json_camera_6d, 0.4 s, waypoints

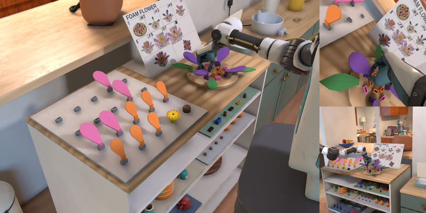R 200 -163 1399, 13 79 61, -84 -23 48, 5, tips 16 32 124, 16 58 125, 7 45 62, -10 43 56, -22 42 51. Base. Camera 774, -2 -81 -59
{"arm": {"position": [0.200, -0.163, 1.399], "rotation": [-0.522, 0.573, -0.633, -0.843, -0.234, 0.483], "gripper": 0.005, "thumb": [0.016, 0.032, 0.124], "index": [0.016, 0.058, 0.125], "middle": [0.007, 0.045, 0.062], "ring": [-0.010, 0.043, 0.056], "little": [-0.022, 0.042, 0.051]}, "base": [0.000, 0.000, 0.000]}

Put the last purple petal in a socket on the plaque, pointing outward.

{"arm": {"position": [0.202, -0.164, 1.400], "rotation": [-0.522, 0.572, -0.632, -0.843, -0.234, 0.484], "gripper": 0.000, "thumb": [0.017, 0.041, 0.122], "index": [0.017, 0.050, 0.122], "middle": [0.006, 0.045, 0.062], "ring": [-0.010, 0.043, 0.056], "little": [-0.021, 0.042, 0.051]}, "base": [0.000, 0.000, -0.001]}
